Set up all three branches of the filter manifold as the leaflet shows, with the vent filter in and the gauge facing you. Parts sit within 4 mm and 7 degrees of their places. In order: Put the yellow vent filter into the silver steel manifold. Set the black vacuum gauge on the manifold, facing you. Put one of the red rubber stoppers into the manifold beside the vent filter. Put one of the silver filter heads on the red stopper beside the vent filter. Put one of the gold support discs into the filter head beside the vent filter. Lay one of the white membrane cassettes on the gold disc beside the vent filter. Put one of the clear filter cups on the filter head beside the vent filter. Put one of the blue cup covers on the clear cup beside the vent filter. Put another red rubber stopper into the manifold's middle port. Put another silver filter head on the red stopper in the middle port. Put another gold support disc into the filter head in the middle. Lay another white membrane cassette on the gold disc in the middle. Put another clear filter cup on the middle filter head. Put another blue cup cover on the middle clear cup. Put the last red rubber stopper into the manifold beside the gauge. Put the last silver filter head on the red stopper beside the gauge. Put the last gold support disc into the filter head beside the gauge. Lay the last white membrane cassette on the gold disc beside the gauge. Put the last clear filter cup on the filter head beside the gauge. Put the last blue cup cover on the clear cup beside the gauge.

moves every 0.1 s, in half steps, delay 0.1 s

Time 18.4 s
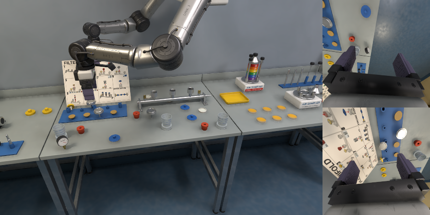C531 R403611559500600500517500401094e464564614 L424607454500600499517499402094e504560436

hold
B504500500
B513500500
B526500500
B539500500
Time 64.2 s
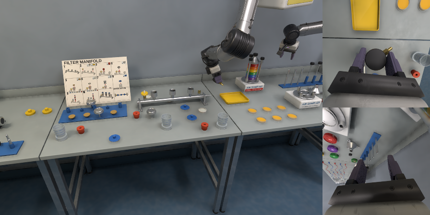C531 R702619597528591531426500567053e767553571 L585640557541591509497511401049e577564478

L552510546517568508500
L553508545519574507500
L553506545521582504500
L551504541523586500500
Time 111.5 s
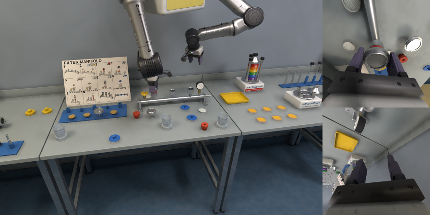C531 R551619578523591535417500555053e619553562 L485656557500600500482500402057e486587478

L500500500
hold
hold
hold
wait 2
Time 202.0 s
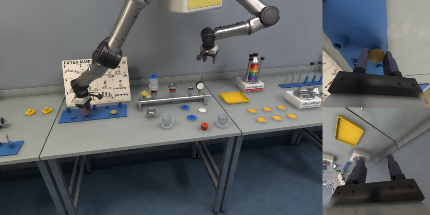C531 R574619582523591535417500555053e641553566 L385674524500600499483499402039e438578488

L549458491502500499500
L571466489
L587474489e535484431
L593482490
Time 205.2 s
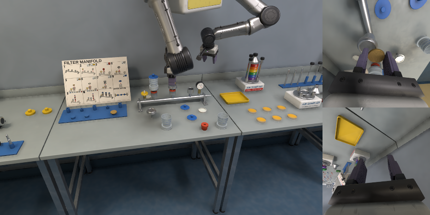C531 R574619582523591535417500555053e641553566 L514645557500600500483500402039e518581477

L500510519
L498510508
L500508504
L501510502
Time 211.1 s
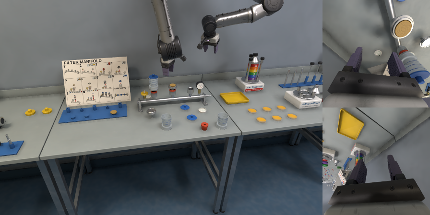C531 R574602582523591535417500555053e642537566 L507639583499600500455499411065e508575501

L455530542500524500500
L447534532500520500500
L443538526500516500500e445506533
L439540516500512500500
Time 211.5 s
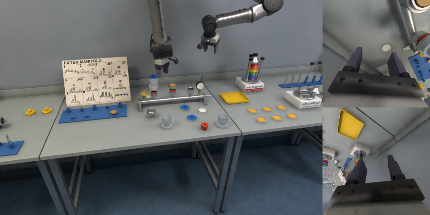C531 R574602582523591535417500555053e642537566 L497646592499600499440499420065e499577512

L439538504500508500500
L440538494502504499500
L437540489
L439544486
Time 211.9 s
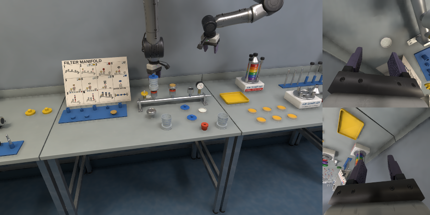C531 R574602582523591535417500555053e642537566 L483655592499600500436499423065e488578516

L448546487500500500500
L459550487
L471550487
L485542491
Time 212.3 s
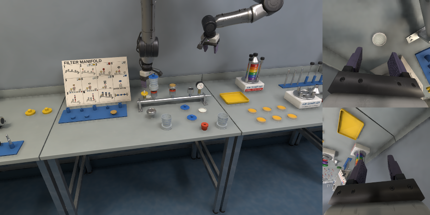C531 R574602582523591535417500555053e642537566 L473665589500600500436499423065e482578519

L492532495
L497524499
L497516499
L500512500
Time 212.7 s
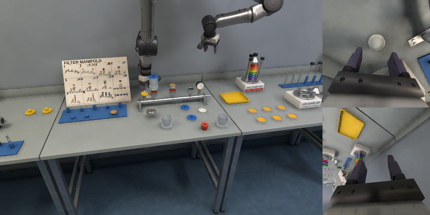C531 R574602582523591535417500555053e642537566 L471672588500600500436499423065e480577523

L500510500
hold
hold
hold
hold
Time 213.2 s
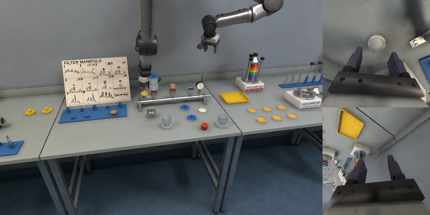C531 R574602582523591535417500555053e641537566 L471674588499600500436500423065e480577525

L500502500
L500506500
L500510500
L500512500
L500510500
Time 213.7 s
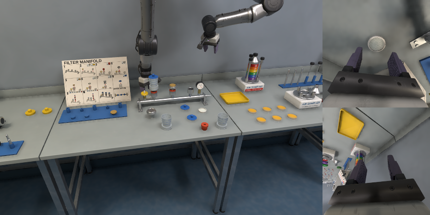C531 R574602582523591535417500555053e641537566 L471675588500600500436499423065e480577526

L500510500
L500512500
L501512502
L501512502
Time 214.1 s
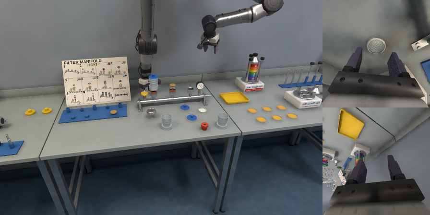C531 R574602582523591535417500555053e642537566 L471678588499600500436499423065e480577528

L500512500
L500510500
L500510500
L500512500
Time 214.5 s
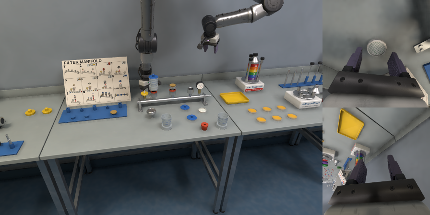C531 R574602582523591535417500555053e642537566 L471680589499600500436499423065e480576532

L500510500
L500510500
L502510499
L500510500
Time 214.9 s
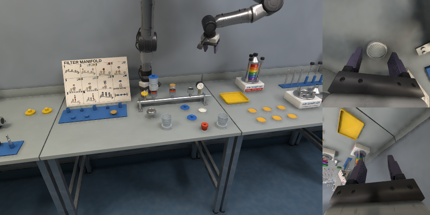C531 R574602582523591535417500555053e642537566 L471683588500600500436500423065e480575535

L502508499500502500500
L500506500
L500504500
hold
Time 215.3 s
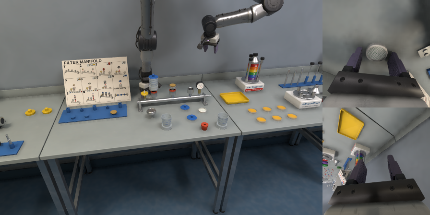C531 R574602582523591535417500555053e642537566 L472684588499600500435500424065e479574538

L500502500
hold
hold
hold
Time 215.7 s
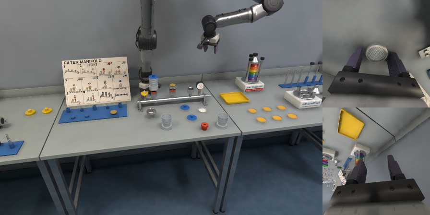C531 R574602582523591535417500555053e642537566 L471685588499600500435500424065e479574539

L500500500500500500496
L500500500
L500500500500500500496
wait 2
L500500500500500500496
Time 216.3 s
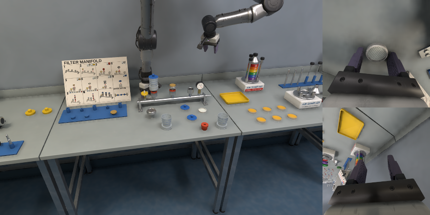C531 R574602582523591535417500555053e642537566 L471685588499600500435500424061e479574539

hold
L500500500500500500496
hold
L500500500500500500496
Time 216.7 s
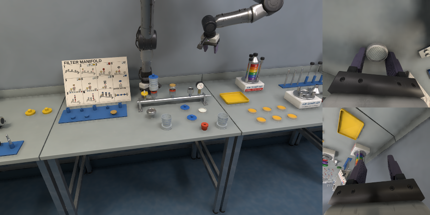C531 R574602582523591535417500555053e642537566 L471685588499600500435500424053e479574539

hold
L500500500500500500496
hold
L500500500500500500496
L500500500500500500505
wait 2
L500488500
L500474500
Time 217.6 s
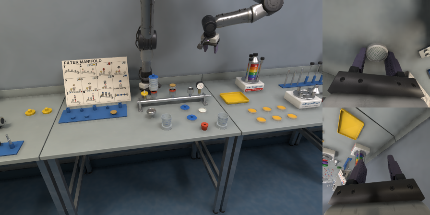C531 R574602582523591535417500555053e642537566 L471684589499600500435500424049e479574539

L501460497
L502450499500498500500
L506440499
L513436502e505506447
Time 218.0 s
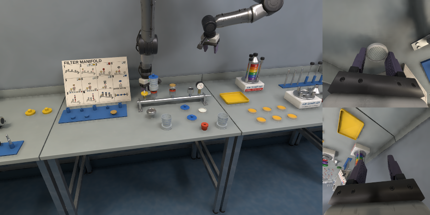C531 R574602582523591535417500555053e642537566 L472675588499600500436500423049e481577527

L526438505
L540442508
L554446511
L558452514
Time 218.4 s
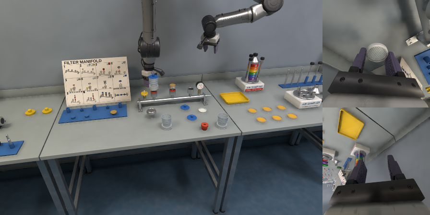C531 R574603582523591535417500555053e641537566 L478661589499600500436500423049e484578517

L559456513
L559458504
L559462489
L559466478
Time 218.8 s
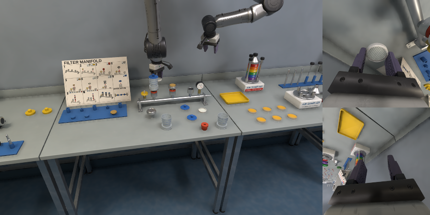C531 R574602582523591535417500555053e641537566 L491652591499600500436500423049e491578514

L560472468
L560476463
L553480456e524494455
L544486449
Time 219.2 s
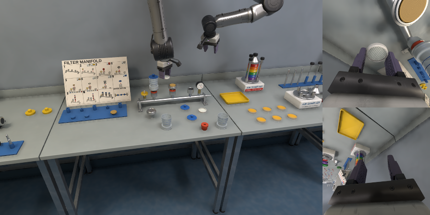C531 R574602582523591535417500555053e641537566 L504645584499600500436500423049e500577506

L534492441
L529498436
L520504441
L514508449
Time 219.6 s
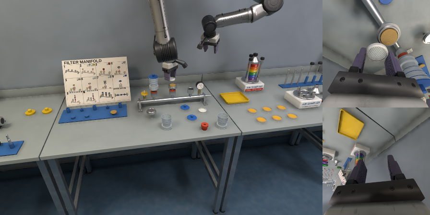C531 R574602582523591535417500555053e641537566 L511644570499600500436500423049e503575494

L510508466
L504510476
L502510487
L502510492
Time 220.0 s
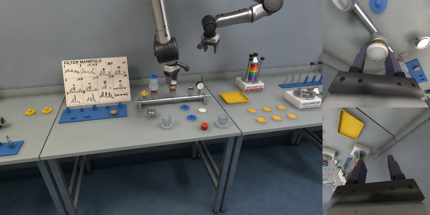C531 R574602582523591535417500555053e641537566 L513646563499600500436500423049e504573487

L501510497
L500508500
L500504500
L500502500
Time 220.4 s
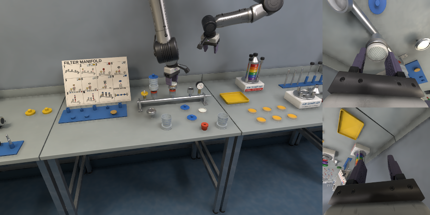C531 R574602582523591535417500555053e641537566 L513648563499600500436500423049e504573487

hold
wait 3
L498502501
hold
L498504501
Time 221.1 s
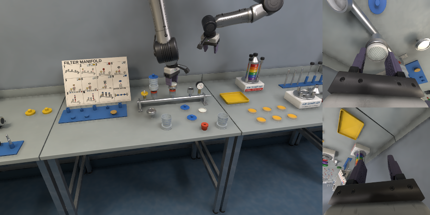C531 R574602582523591535417500555053e641537566 L513648563499600500436500423049e504573487

L500504500
L500504500
hold
L500502500
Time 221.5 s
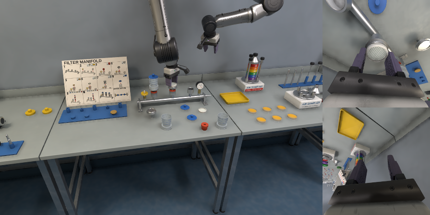C531 R574602582523591535417500555053e641537566 L513649563499600500436500423049e504573487

L500502500
L500502500
hold
L500502500
hold
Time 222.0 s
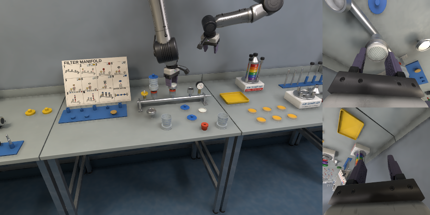C531 R574602582523591535417500555053e641537566 L513649563499600500436500423049e504573487

L500502500
hold
L500502500
hold
L500500500
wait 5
L500500500500500500515
L500500500500500500513
hold
hold
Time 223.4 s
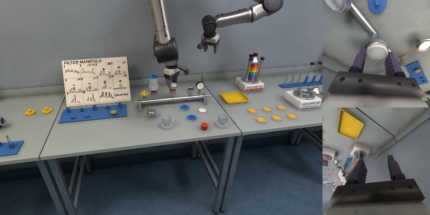C531 R574602582523591535417500555053e641537566 L513650563499600500436500423049e504573488

hold
hold
hold
hold
L500484500
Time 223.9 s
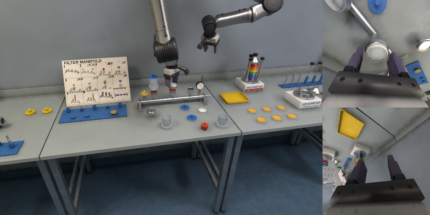C531 R574602582523591535417500555053e641537566 L513650563499600500436500423062e504573488

L499468498
L501468483
L503476463498500501518
L504484441
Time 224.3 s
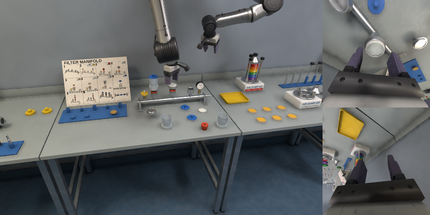C531 R574602582523591535417500555053e641537566 L513644560499600500436500423062e504572485

L503492425
L501500410
L501508406
L495514407
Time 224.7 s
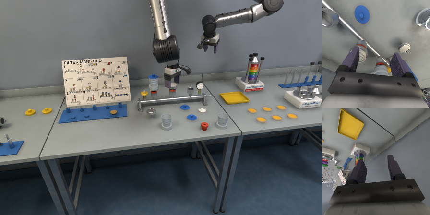C531 R574602582523591535417500555053e641537566 L514643543499600499436499423080e503567471

L489518410e471466438
L482522413
L477524413
L474524412
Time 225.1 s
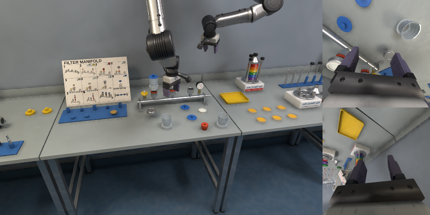C531 R574602582523591535417500555053e641537566 L511647524499600499436499423080e498559457

L475526414
L478534422
L483546431
L487558445
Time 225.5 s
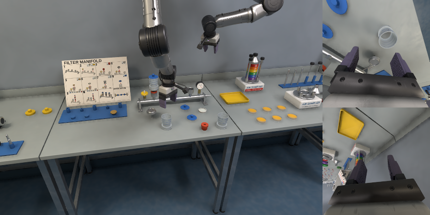C531 R574602582523591535417500555053e641537566 L506654506499600499436499423080e492553448

L490566461
L494558483
L498544492e493522523
L498532497
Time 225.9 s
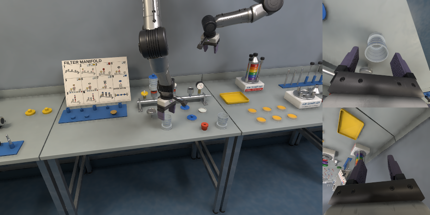C531 R574602582523591535417500555053e641537566 L504667499499600499436499423080e492555450

L499524498
L501516502
L500512500
hold
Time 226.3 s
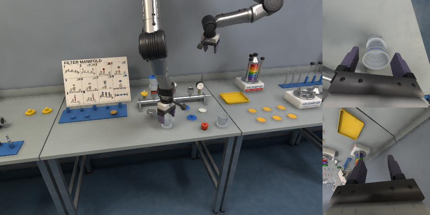C531 R574602582523591535417500555053e641537566 L504672498499600499436499423080e491558454

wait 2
L501500502500500500490
L502500503500500500460
L501500502500500500460
L500500500500500500460
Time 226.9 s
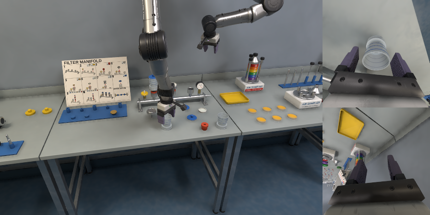C531 R574602582523591535417500555053e641537566 L504672499499600499436499423080e491558455

L500500500500500500460
L500500500500500500460
L500500500500500500460
L500500500500500500490
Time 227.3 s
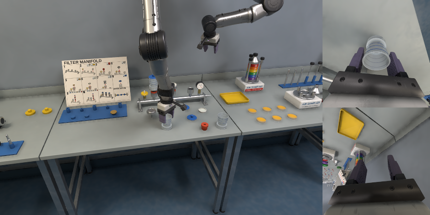C531 R574602582523591535417500555053e641537566 L504672499499600499436499423057e491559455

L500500500500500500490
L500500500500500500490
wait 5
L500484500
L501466502
L500452504501500497500
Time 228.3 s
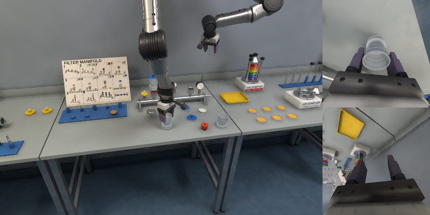C531 R574602582523591535417500555053e641537566 L504670499499600499436499423057e491558454

L504442514
L508436533
L515434547
L519436561
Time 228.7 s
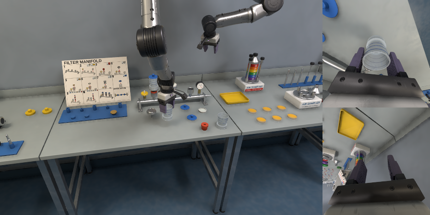C531 R574603582523591535417500555053e641537566 L505657504500600500436500423057e490553448

L523438568
L523440572
L522442574e522516524
L520444575
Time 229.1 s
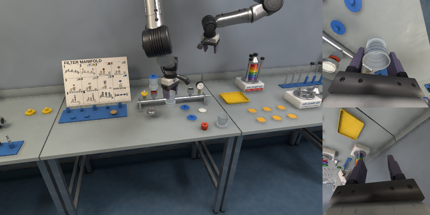C531 R574602582523591535417500555053e641537566 L510643518500600500436500423057e495554449

L518448576
L518458578
L515468582
L513476586
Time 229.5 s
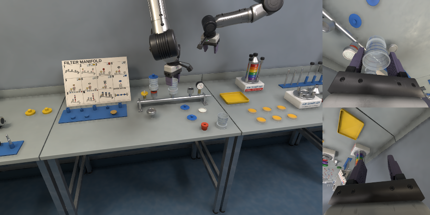C531 R574603582523591535417500555053e641537566 L514633535500600500436500423057e501559457

L509484588
L504494587e514538573
L500502577
L499508559
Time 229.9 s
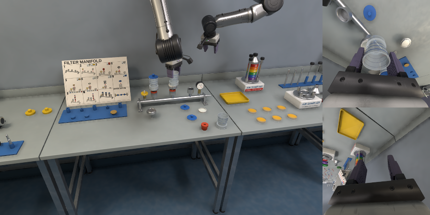C531 R574603582523591535417500555053e641537566 L516630554500600500436500423057e506567472

L499510540
L497510523
L496510512
L498510504
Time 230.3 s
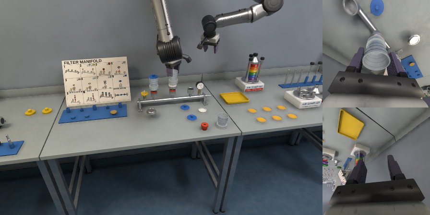C531 R574602582523591535417500555053e641537566 L515632562500600500436500423057e507571482

L498508501
L499506498
hold
L500500500
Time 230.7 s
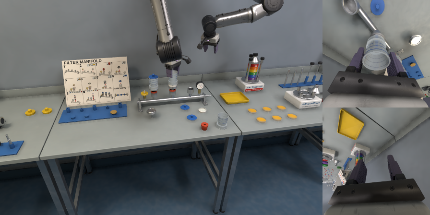C531 R574602582523591535417500555053e641537566 L515634562500600500436500423057e507571482

hold
L500500500
L498502497
L496502498
L496502498
L497502499
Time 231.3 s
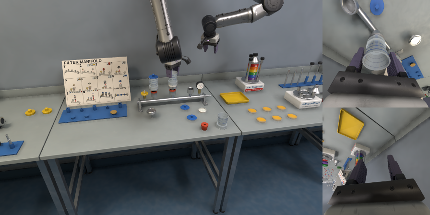C531 R574602582523591535417500555053e642537566 L514634562500600500436500423057e507571482

L500504500
L500506500
L500504500
L500504500
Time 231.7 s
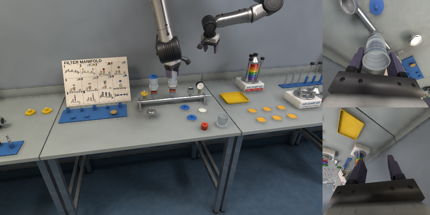C531 R574602582523591535417500555053e642537566 L514635562500600500436500423057e506571482

L500504500
L500504500
L502504499
L502504499
